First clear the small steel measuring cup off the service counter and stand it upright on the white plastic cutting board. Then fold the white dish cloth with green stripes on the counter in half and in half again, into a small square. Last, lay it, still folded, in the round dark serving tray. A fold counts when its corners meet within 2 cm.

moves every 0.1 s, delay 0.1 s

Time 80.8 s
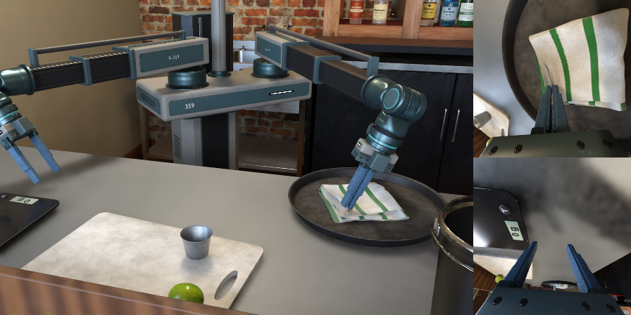C521 R386608494553584487525500597060e368555522 L557613467461592499592539504002e576555493

hold
L500498501
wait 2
L499498500499500500500
L498498500
L496499500
L495499499500500499500
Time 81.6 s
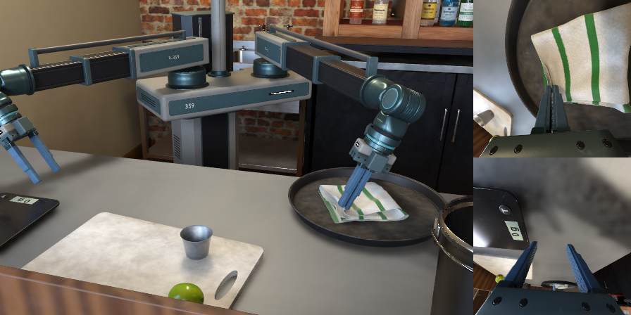C521 R386608494553584487525500597060e368555522 L556613466461592499592539503002e575555492

L494499498
L494499498
L496499499499500500500
L498498500
L499498501
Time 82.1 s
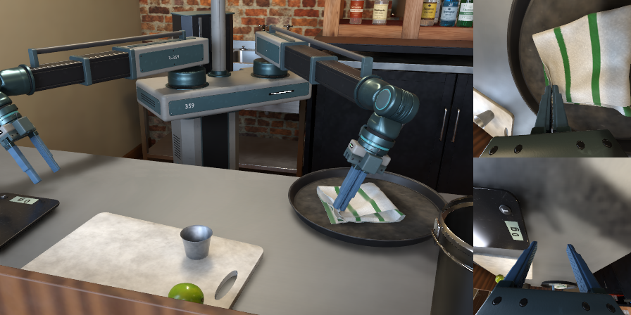C521 R386608494553584487525500597060e368555522 L553613465462592498592538503002e572555491

L500498501500500500500
hold
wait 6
L500501502500500497514
L499502502500500495518
L498501501500500496500
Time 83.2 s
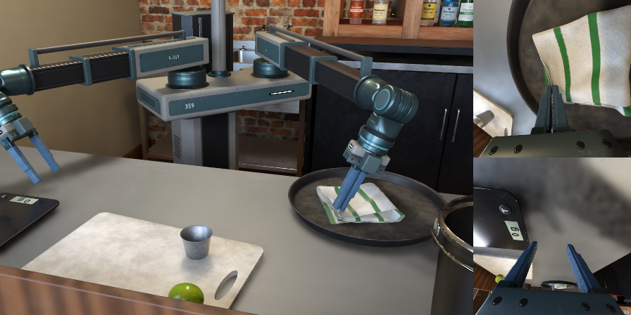C521 R386608494553584487525500597060e368555522 L553614465464593498593536503002e570555491

L497499501500500498520
L496498501500500500500
L496497501
hold
L499498501
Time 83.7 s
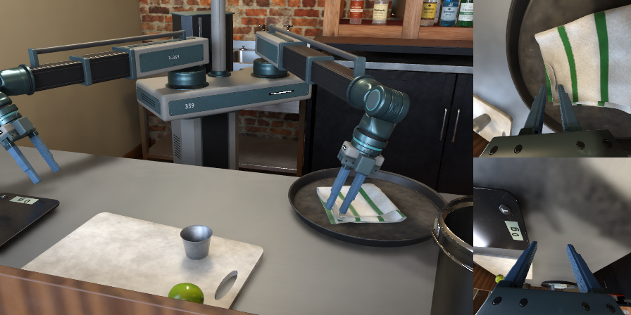C521 R386608494553584487525500597060e368555522 L551614465466594499594534503022e568555491

hold
hold
L501497502
R501493501e500495500 L501492502e501495500
R500484501e500487500 L501484502e501487500
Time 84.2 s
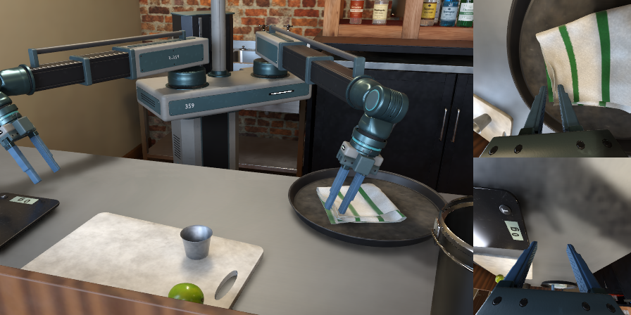C521 R386607494553584487525500597060e369554522 L551614465466594499594534503022e568554491

R500477502e499480500 L500478501e500480500
R500477502e499479500 L500477501e500479499
R501482501e500484500 L500482501e500484500
R501490501 L501490501
hold
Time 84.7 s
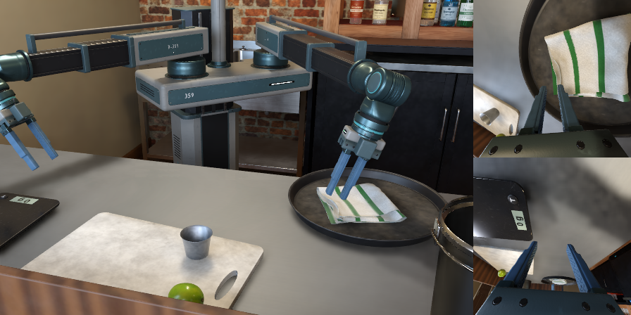C521 R386599494553584487525500597060e369546522 L551605465466594499594534503022e568546491

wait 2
L500498502
hold
L501501499500500497500
L502503496500500492500
L502505493500500488500
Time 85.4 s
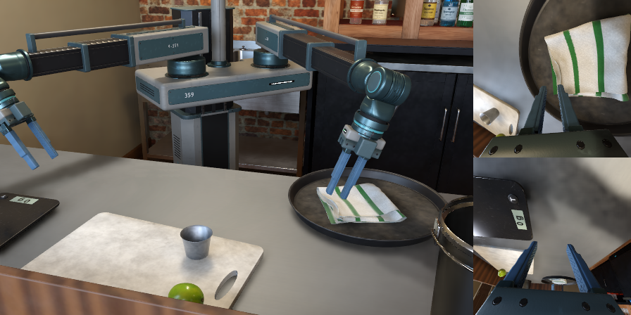C521 R386599494553584487525500597060e369546522 L552606464469595499595531503022e565546490

L503506492500499485500
L503504491500500484500
L503502492500500485500
L502500493500500487500
L502499495500500490500
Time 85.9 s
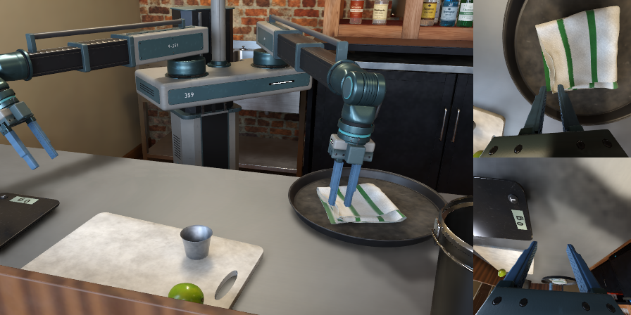C521 R386599494553584487525500597060e369546522 L553609460495600500600505504022e553546485

L501498498500500495500
hold
hold
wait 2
R500499501 L501499501
L501500501
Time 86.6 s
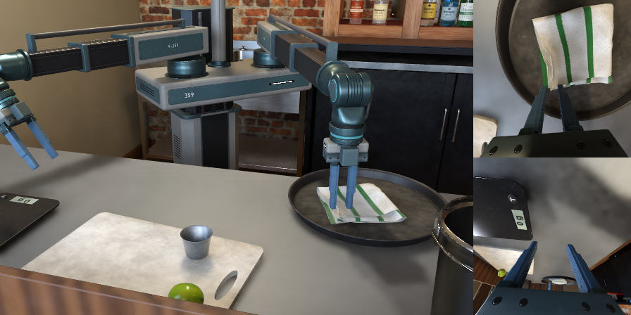C521 R386599494553584487525500597060e369546522 L553609458501600500600499504022e550546484

R500500501 L501500501
R500501502 L500501502
R501502502 L500502502
R501502501 L500502501
R501502501 L500502501
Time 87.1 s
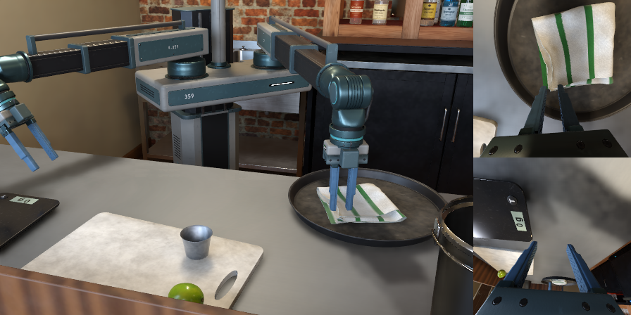C521 R386600494553584487525500597060e369548522 L553610459501600500600499504022e550548484

R500502501 L500502501
R500502502 L500503501
R500503501 L501503501
R500503501 L501503501
R501503501 L501503502
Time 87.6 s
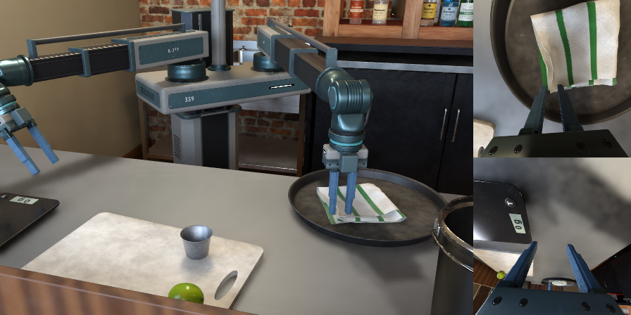C521 R386603494553584487525500597060e368550522 L553613458501600500600499504022e550550484

R501503502 L500503502
R500503502 L500504501
R500503501 L500503501
R500503501 L500503501
R501502501 L501502501
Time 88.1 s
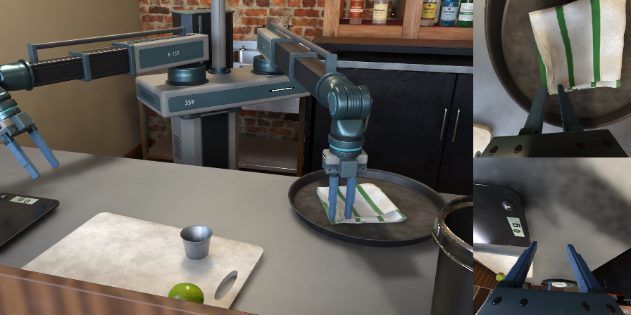C521 R386605494553584487525500597060e369553522 L553615458501600500600499504022e550553484

R500502502 L501502501
R500501501 L501502502
R501497501e500499499 L500497501e500499500
hold
hold
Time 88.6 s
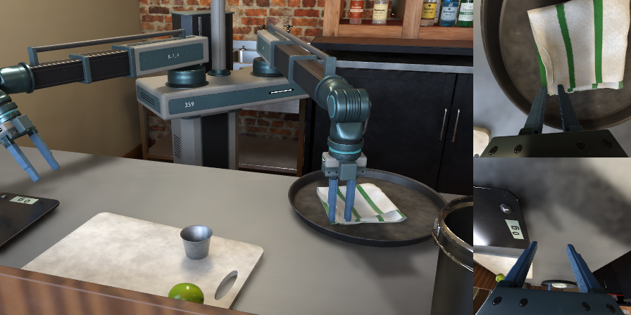C521 R386606494553584486525500597060e369553522 L553616458502600500600499504022e550553484

hold
hold
L501498501500500497500
L501498501500500495491
L501498501
L503498502500500499485
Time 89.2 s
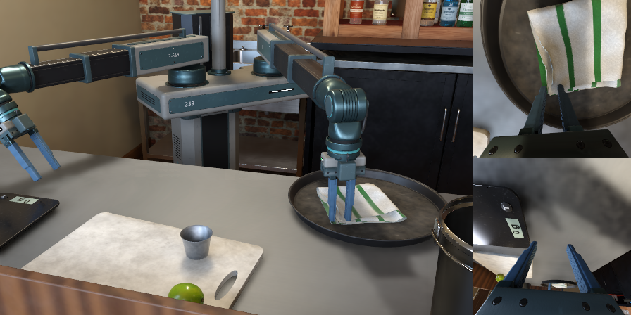C521 R386606494553584487525500597060e369553522 L553616458505600500600495504022e548553484

L504498502
L504498501500500500495
L504498501
L504498501
hold
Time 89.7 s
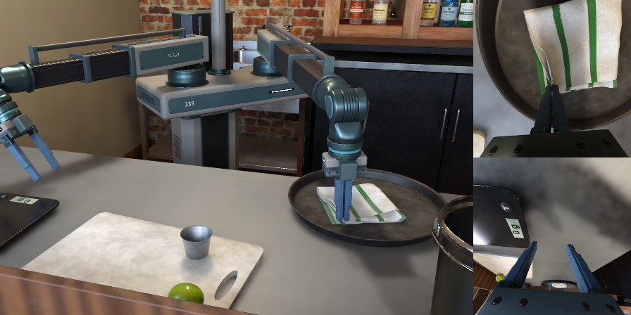C521 R386606494553584487525500597060e369553522 L555616458506600500600494504002e550553484

hold
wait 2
L501497502500500495500
L500496502500500490500
L499494501500500485500
L499490501500501482500
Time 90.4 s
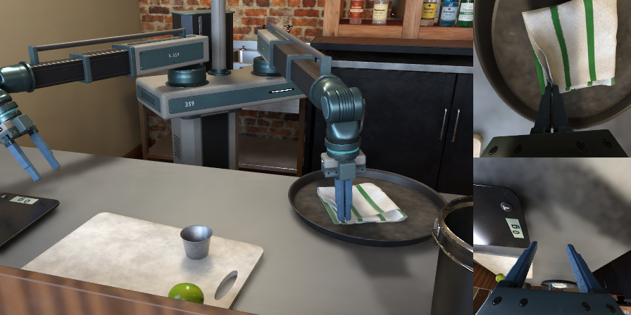C521 R386606494553584487525500597060e369553522 L555616458515599501599485504002e543553484

L500487501500500481500
L499485500500500482500
L497484499500500484500
L494485499500500486500
L493490499500500491500
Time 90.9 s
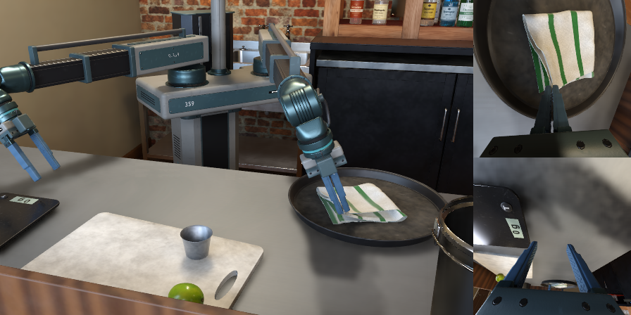C521 R386606494553584487525500597060e369553522 L554610458545589501589455503002e526553483

L493494499
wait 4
L500498501
hold
hold
L500502501500500503500
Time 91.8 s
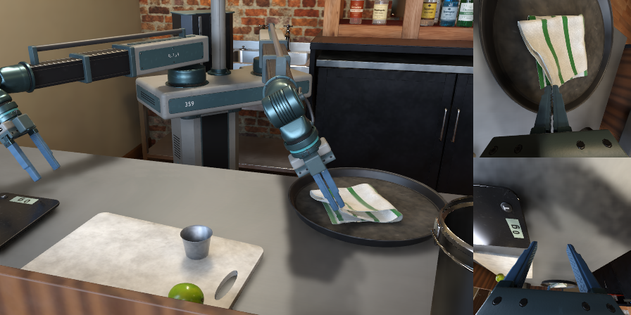C521 R386606494553584487525500597060e369553522 L552608457550587501587450503002e522553482

L500506502500500508500
L501510502500500512500
L501511502500500516500
L500511502500500517500
L500509502500500518500
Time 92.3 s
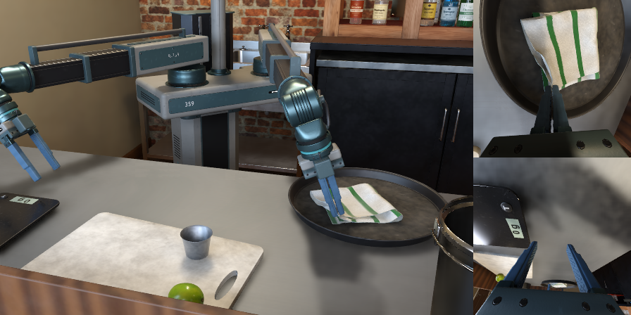C521 R386606494553584487525500597060e369553522 L552614457529596501596471503002e534553482

L500507502499500518500
L501504501499500518500
L501502502500500515500
L501500501500500511500
L500499501499500506500
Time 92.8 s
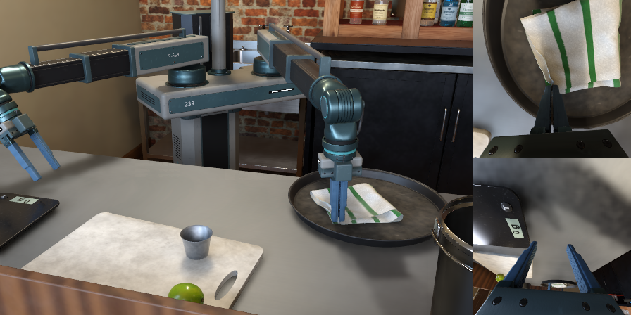C521 R386606494553584487525500597060e369553522 L552616457502600501600498503002e549553483

hold
L500498502500500501500
R500498501
hold
L500498501500500500512
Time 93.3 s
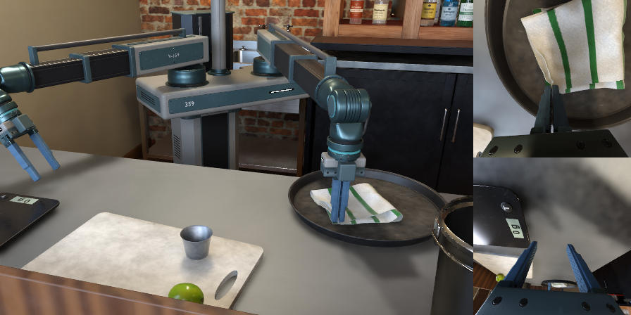C521 R386606494553584487525500597060e369553522 L552616457500600500600500503002e550553483

hold
L499498501500499500500
L497498501500499502500
L496498501500500505500
L498497501500500510500
L499495501500500515500
L498493501499500516500
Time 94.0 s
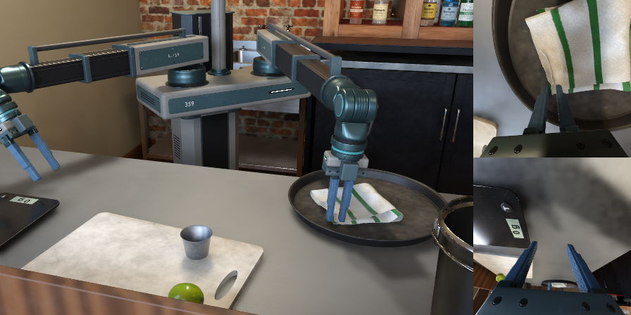C521 R386606494553584486525500597060e369553522 L550616457487599500599513504015e556553483

L498492502499500514500
L496494502
L495498501500500500500
L494501501500500492500
L496503501500500486500
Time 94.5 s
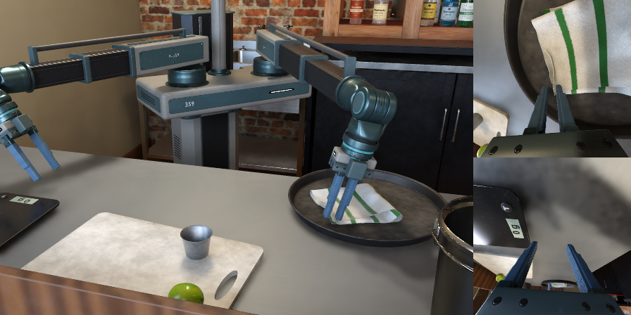C521 R386606494553584487525500597060e368553522 L548615457479598499598521504014e558553483

L497503501500500484500
L499501501501500484500
L500499501500500489500
hold
hold
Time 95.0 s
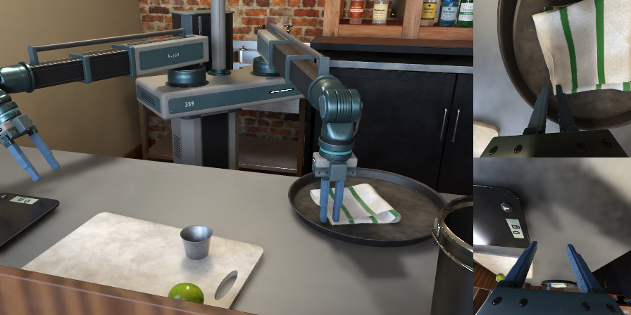C521 R386606494553584487525500597060e369553522 L547616457500600500600500504014e546553483

hold
R500496501 L500496501
R500490501e500492500 L500490501e500492499
R501482502e500484500 L500482501e500484499
R501476502e499479500 L500476502e500479499
R500476502e500478499 L500476502e500478499
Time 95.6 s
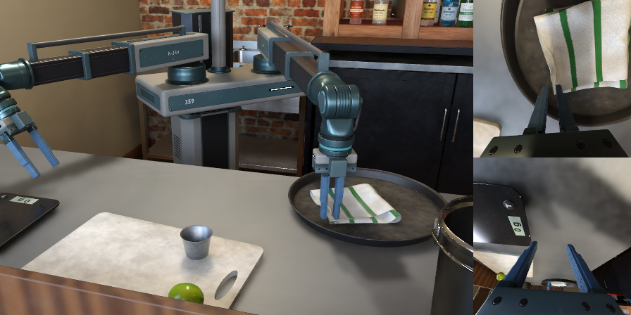C521 R386602494553584487525500597060e369548522 L547612457500600500600500504014e546548483

R500481501e499483499 L500481501e500483499
R500490501e499492499
L501497501
hold
hold
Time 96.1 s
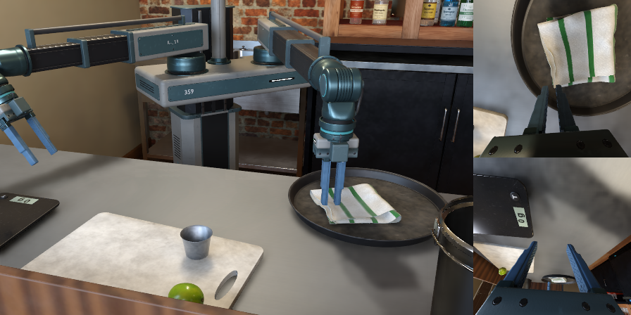C521 R386596494553584487525500597060e369543522 L547606457500600500600500504014e546543483

hold
L498498512500500500497
L496498523500500500494
L495497535
L494497540500500500492
L493498544
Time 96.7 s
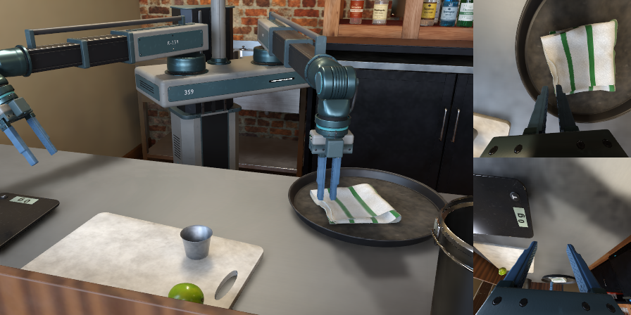C521 R386596494553584487525500597060e368543522 L546606467500600500600500504004e544543495

L493498543500500500495
L495498535
L497498526
L499498514
hold
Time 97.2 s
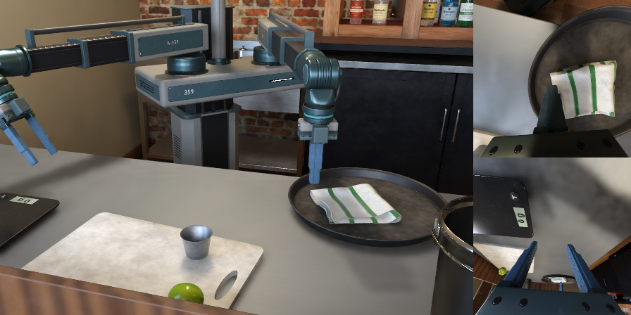C521 R386596494553584487525500597060e368543522 L542606485500600500600500504000e541543511

hold
hold
hold
R501502501e500504500 L500502501e500504499
R501508501e500510500 L500509501e500510499
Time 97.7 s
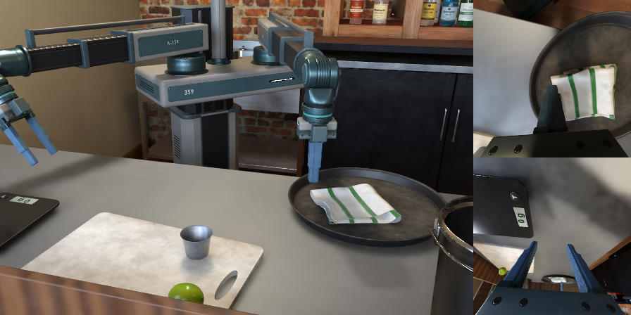C521 R386597494553584486525500597060e369544522 L542607485500600500600500504000e541544511

R500512501e500514500 L500513501e500514500
R500509501e499511500 L501510501e500511500
hold
R501498502
L500497502
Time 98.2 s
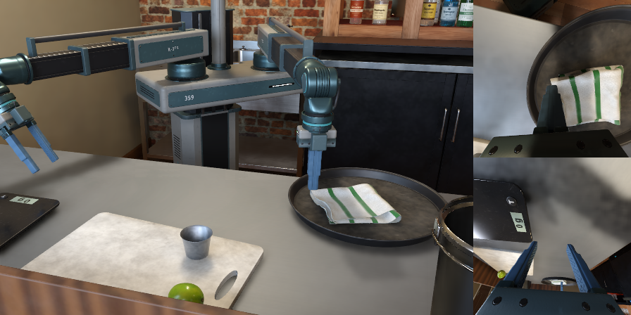C521 R386601494553584486525500597060e369548522 L542611485500600500600500504000e541548511

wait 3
L500499501
R500499501
R500500501 L501501501
R500501501 L501502501
R501501502 L501502501
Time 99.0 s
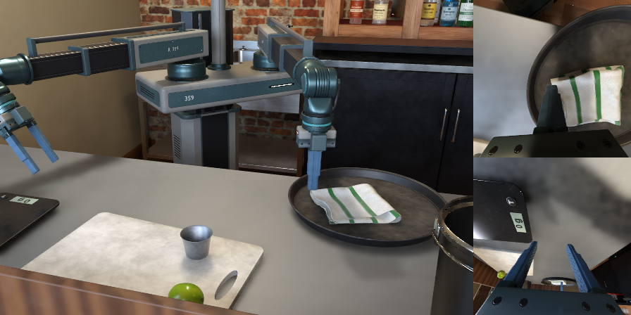C521 R386602494553584487525500597060e368549522 L542612485500600500600500504000e541549511

R501502502 L500502502
R500502501 L500502502
R500503501 L500503501
R500503501 L500503501
R501503502 L500504501
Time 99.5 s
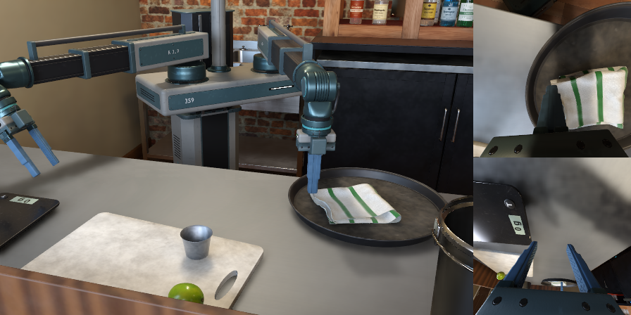C521 R386604494553584487525500597060e369551522 L542614485500600500600500504000e541551511

R500503502 L501503501
R500503501 L501503501
R500503501 L501503502
R501503501 L500503502
R501502502 L500503501
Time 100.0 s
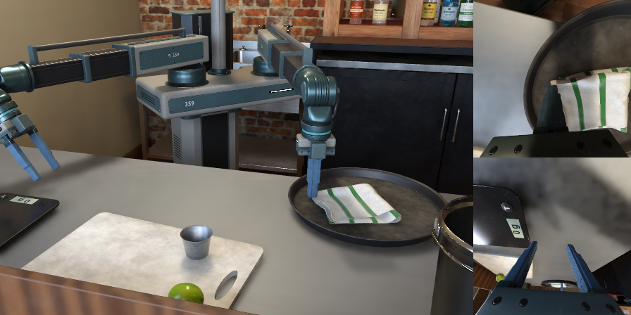C521 R386607494553584487525500597060e369554522 L542617485500600500600500504000e541554511

R500501501 L500502501
R500497501 L500498501
hold
hold
hold
